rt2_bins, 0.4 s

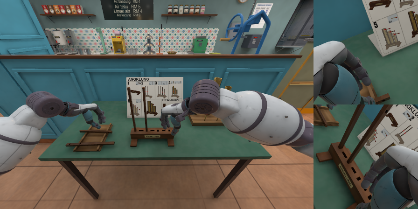R 629 -63 138, 0 0 -100, 82 57 -1, 32, tips 21 32 153, 30 84 154, 6 84 154. L 708 325 101, 1 -28 -96, -100 4 -2, 24, tips 21 -35 153, 30 -80 154, 6 -80 155. Base. Head 0 33. Camera 265 0 517, 84 0 -55, 0 -100 0

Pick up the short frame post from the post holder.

0 128 128 128 128 128 128 187 128 128 128 128 128 128 128 128 128 132 147 106 174 128 128 203 128 128 128 128 128 128 128 128 128 128 128 128 128 128
